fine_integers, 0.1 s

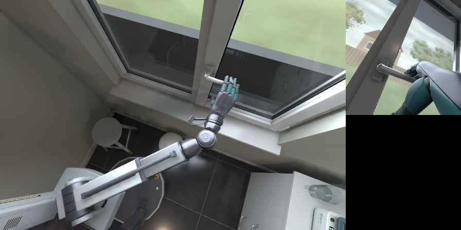R 708 -415 1336, 85 15 -50, 53 -24 82, 93, tips 15 -10 122, 21 103 119, 4 106 123, -12 110 117, -28 103 98. Camera 341 -381 1965, 28 17 -95, 38 -93 -5
70849,-41457,133617,17950,15295,11680,9310,1501,-1010,12194,2115,10325,11879,408,10558,12307,-1151,11020,11746,-2821,10289,9756

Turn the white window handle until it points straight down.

71310,-41203,131837,18249,15200,11999,9310,1481,-970,12204,2110,10330,11877,418,10555,12224,-1256,10535,11947,-2836,10149,9843
